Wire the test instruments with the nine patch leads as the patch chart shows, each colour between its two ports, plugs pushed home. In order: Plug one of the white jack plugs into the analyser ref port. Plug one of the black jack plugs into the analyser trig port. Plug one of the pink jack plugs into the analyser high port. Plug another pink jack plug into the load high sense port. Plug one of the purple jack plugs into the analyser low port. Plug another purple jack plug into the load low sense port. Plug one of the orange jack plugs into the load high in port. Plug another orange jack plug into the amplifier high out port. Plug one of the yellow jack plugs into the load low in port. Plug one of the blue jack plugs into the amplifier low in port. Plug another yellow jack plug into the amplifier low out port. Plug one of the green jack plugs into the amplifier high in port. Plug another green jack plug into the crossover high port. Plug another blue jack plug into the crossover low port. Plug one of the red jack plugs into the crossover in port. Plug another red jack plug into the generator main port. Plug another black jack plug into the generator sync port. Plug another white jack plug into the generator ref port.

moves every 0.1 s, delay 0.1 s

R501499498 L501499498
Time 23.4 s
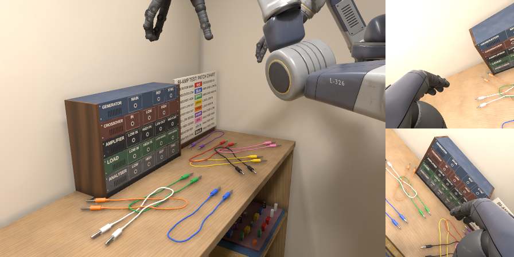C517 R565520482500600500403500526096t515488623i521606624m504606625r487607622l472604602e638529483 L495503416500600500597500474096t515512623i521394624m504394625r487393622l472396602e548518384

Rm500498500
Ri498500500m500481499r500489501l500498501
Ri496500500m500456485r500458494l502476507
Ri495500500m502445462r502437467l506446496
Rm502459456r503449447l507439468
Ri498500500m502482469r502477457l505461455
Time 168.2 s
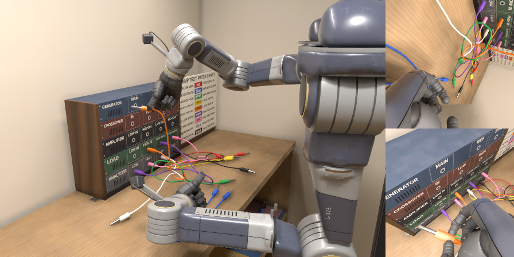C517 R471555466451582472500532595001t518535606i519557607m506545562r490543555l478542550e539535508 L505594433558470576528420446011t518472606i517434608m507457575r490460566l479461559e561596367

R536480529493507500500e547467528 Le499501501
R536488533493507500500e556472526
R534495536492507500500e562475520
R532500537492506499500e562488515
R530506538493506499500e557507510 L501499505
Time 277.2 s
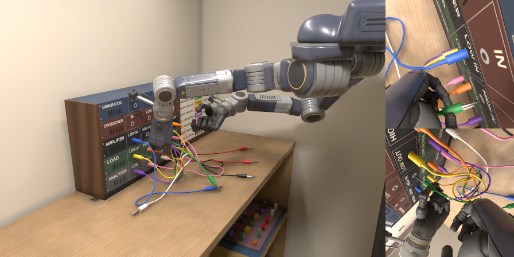C517 R502569509441459430462590479012t517528607i517566608m507544574r490541566l479539559e621574552 L472591508507550586527416547002t517466606i519443609m506455563r490457555l478458550e553534489

L497498501
L498498501
L499497500501499501500
L500496500501498501500
L501496500501497502500
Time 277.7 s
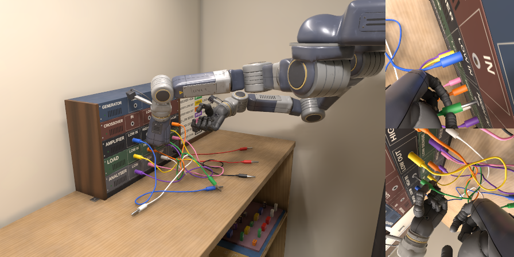C517 R502569509441459430462590479012t517528607i517566608m507544574r490541566l479539559e621574552 L470590509507550586527416547002t517466606i519443609m506455563r490457555l478458550e552534489

L500496501501496502500
L498497501502495503500t501490495i502511493r500500501
L497498502502495504500t501487494i502513492e505499501
L497499502502495503500t501485493i502515491
L496498502502495503500t501484491i501516489
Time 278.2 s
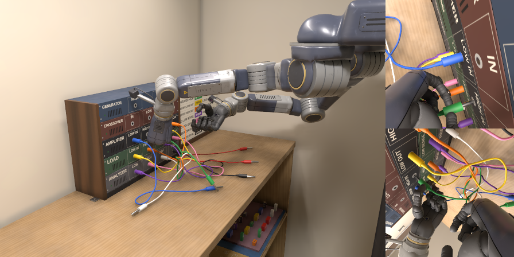C517 R502569509441459430462590479012t517528607i517566608m507544574r490541566l479539559e621574552 L469589510498548588527416547002t519466606i521443609m506455563r490457556l478458550e556534490

Lt502483490i504518488
Li504518488
hold
hold
L497499501500500501500
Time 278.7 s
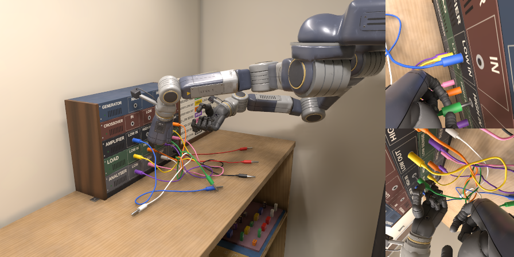C517 R502569509441459430462590479012t517528607i517566608m507544574r490541566l479539559e621574552 L468589511493546588527416547001t518465606i518443608m506455563r490457556l478458550e557534490

L495499502
L492499504500500501500
L490499504
L489498505
L488498506
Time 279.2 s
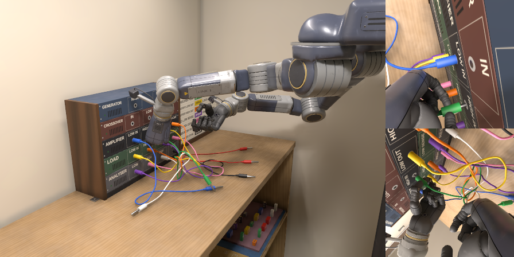C517 R503569508441459430462590479012t517528607i517566608m507544574r490541566l479539559e621574552 L466589512492547588528416547001t517465605i518443608m506455563r490457556l478458550e556535490

L488499506
L491498505
L493498503
hold
L493498503501500501500
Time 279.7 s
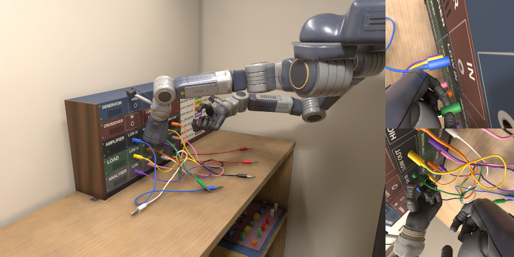C517 R503569508441459430462590479012t517528607i517566608m507544574r490541566l479539559e621574552 L464589513492547588527416547001t516465605i518443608m506455563r490457556l478458550e553535489

hold
hold
L493498503
hold
R503499506501500499500 L495498502
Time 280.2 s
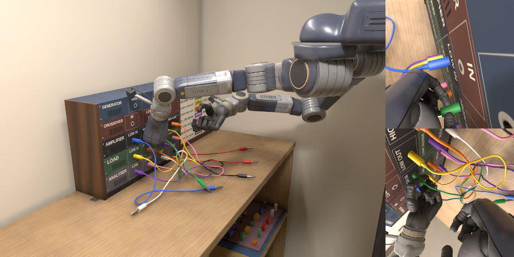C517 R503569508441459430462590479012t517528607i517566608m507544574r490541566l479539559e621574552 L464589513492546588527416547001t516465605i518443608m506455563r490457556l478458550e553535489

R508497514502500498500 L497498501t503484492i503516490
R513493524504500497500 L498498500t501493497i501508496
R518491532506500496500e516485517 Lt500501500i500501500
R520490535507501496500e518482518 Lt500502500i500499500
R520490534506501496500e517483515 Lt500504501i500498500
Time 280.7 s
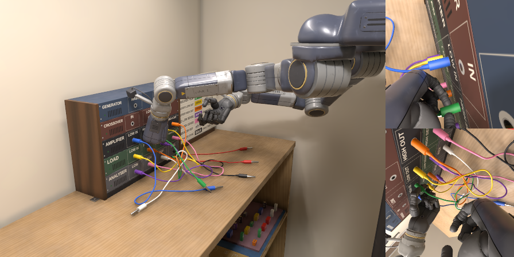C517 R508567519439466428466593485012t517528607i517566608m507544574r490541566l479539559e626570557 L464589513491546588528416547002t516465605i518442608m506455563r490457556l478458550e554535489

R517491528505500496500 L499494493t501504501i500497499e497495500
R513493520504500497500 L500488481500501501500t500506501i499493499m500501504r500501502l501502502e495492500
R507495510 L503487479499505503500t501503500m500501506r500500504l500501503
R503497502 L505489482498511507500t501501500i499494500m500500506r500501505l500501504
L505492486497515509500i499495500m500500506r500501503l500501503
